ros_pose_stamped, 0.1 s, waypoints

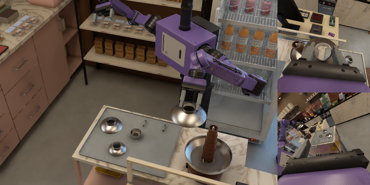R 379 -341 380, 59 77 -23, 70 -63 -32, 94. L 483 486 359, 64 43 -64, 56 -83 0, 58. Camera 1274 1179 1319, -46 -61 -65, -79 61 0
right_pose: {position: {x: 0.3795, y: -0.3411, z: 0.3805}, orientation: {x: -0.750, y: -0.224, z: -0.504, w: 0.365}}
right_gripper: {position: 0.0940}
left_pose: {position: {x: 0.4829, y: 0.4859, z: 0.3595}, orientation: {x: -0.865, y: -0.267, z: -0.407, w: 0.126}}
left_gripper: {position: 0.0577}

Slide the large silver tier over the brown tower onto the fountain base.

right_pose: {position: {x: 0.3796, y: -0.3408, z: 0.3805}, orientation: {x: -0.750, y: -0.224, z: -0.504, w: 0.365}}
left_pose: {position: {x: 0.4635, y: 0.5371, z: 0.3926}, orientation: {x: -0.850, y: -0.305, z: -0.404, w: 0.147}}
left_gripper: {position: 0.0477}
